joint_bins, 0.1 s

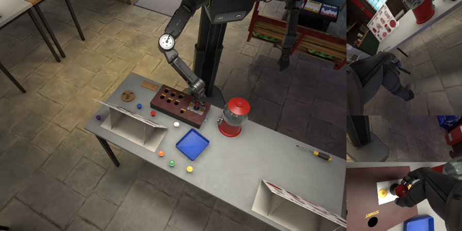R joints 54 48 -88 82 82 -54 -62, 455 -258 919, 3 -38 -92, -5 92 -38, 38, tips 12 14 105, 20 64 105, 6 64 105, -8 34 55, -18 33 50. L joints -50 65 7 114 48 -22 5, 308 374 953, 0 0 -100, -94 35 0, 33, tips 13 -8 92, 13 -70 93, 5 -37 62, -8 -34 55, -18 -33 50. Torso joints 940. Base. Camera 1244 -587 2090, -53 11 -84, 21 98 0

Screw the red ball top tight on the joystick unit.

132 125 122 126 130 118 87 120 128 128 128 128 128 128 128 128 128 128 128 128 128 128 128 128 128 128 128 128 128 128 105 128 128 128 128 128 128 128 128 128 128 128 128 128 128 128 128 128 128 128
